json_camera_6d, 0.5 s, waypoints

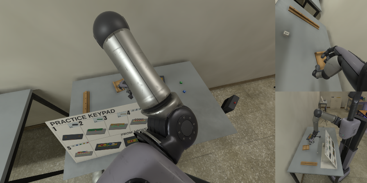R -86 -3 712, 0 50 87, -88 -41 24, 17, tips 14 19 91, 14 60 92, 5 37 62, -8 34 55. Base. Head -50 60. Camera 677, 0 -51 -86
{"arm": {"position": [-0.086, -0.003, 0.712], "rotation": [-0.477, 0.762, -0.438, -0.879, -0.413, 0.239], "gripper": 0.017, "thumb": [0.014, 0.019, 0.091], "index": [0.014, 0.060, 0.092], "middle": [0.005, 0.037, 0.062], "ring": [-0.008, 0.034, 0.055]}, "base": [0.000, 0.000, 0.000], "head": [-0.865, 1.039]}

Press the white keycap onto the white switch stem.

{"arm": {"position": [-0.170, 0.093, 0.673], "rotation": [0.159, 0.853, -0.497, -0.987, 0.138, -0.079], "gripper": 0.016, "thumb": [0.014, 0.020, 0.091], "index": [0.014, 0.060, 0.092], "middle": [0.005, 0.037, 0.062], "ring": [-0.008, 0.034, 0.055]}, "base": [0.000, 0.000, 0.000], "head": [-0.865, 1.038]}
